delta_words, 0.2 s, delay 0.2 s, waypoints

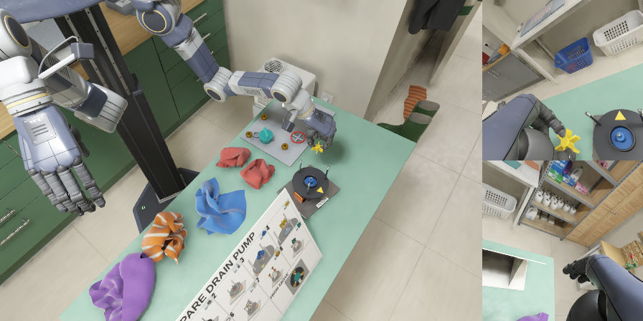R -296 439 284, 0 100 0, 44 0 -90, 96, tips 15 -12 123, 21 106 124, 4 106 125, -13 107 122, -28 104 102. L 183 784 584, 0 100 0, -96 0 29, 6, tips 15 -32 124, 16 -60 125, 7 -45 63, -10 -42 56, -22 -42 51. Base. Camera 966, -6 82 57, 100 7 0

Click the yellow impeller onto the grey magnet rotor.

R down 1 tipaway 0 L left 12 down 3 near 40 ccw 1 close 6t501488497i502512496m500500500r500501501l501502501 B500500500
